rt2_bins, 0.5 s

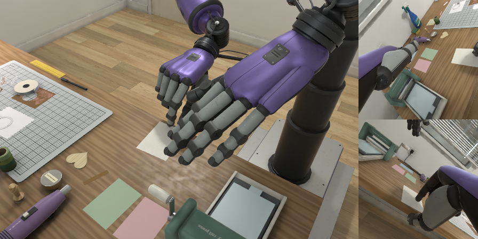R 481 -337 776, 49 0 -87, 87 0 49, 27, tips 27 44 217, 27 119 219, 11 76 130, -17 70 115, -37 68 105. L 595 -70 960, 0 1 -100, -85 53 1, 49, tips 97 -182 130, 46 -246 176, 8 -269 178, -31 -254 170, -69 -213 152. Camera 1086 92 1438, -61 -43 -67, -58 82 1

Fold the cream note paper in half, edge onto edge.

0 123 128 123 128 91 128 214 128 128 128 128 128 128 128 128 128 128 128 128 128 128 128 103 104 86 127 128 85 180 128 128 128 128 128 128 128 128 128 128 128 128 128 128 128
